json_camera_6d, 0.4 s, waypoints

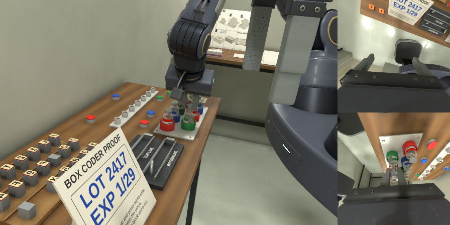R 57 -22 782, 6 58 81, -96 -18 20, 18. L 102 -42 308, -8 92 38, 4 -38 92, 110. Camera 353, 9 -92 -38
{"right": {"position": [0.057, -0.022, 0.782], "rotation": [-0.259, 0.796, -0.546, -0.964, -0.178, 0.198], "gripper": 0.018}, "left": {"position": [0.102, -0.042, 0.308], "rotation": [-0.996, -0.094, 0.005, 0.041, -0.381, 0.924], "gripper": 0.110}}

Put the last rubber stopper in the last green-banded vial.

{"right": {"position": [0.057, -0.019, 0.782], "rotation": [-0.259, 0.796, -0.547, -0.964, -0.178, 0.197], "gripper": 0.015}, "left": {"position": [0.102, -0.042, 0.308], "rotation": [-0.996, -0.095, 0.005, 0.041, -0.381, 0.924], "gripper": 0.110}}
